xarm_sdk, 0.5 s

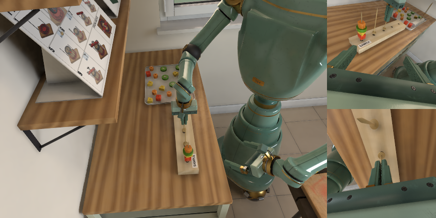R 489 -131 874, 0 0 -100, 79 -62 0, 3. L 486 162 939, 5 -89 -45, -100 -5 0, 110. Camera 986 400 1719, -41 -56 -72, -77 64 -6
right.set_servo_cartesian([488.7, -131.3, 873.8, -179.9, 0.0, 51.9])
right.set_gripper_position(24)
left.set_servo_cartesian([486.4, 162.1, 938.6, -179.9, -63.0, -87.1])
left.set_gripper_position(850)

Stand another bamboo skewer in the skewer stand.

right.set_servo_cartesian([486.7, -134.4, 876.7, -180.0, -0.1, 51.9])
right.set_gripper_position(248)
left.set_servo_cartesian([486.5, 162.0, 938.6, -179.9, -63.0, -87.0])
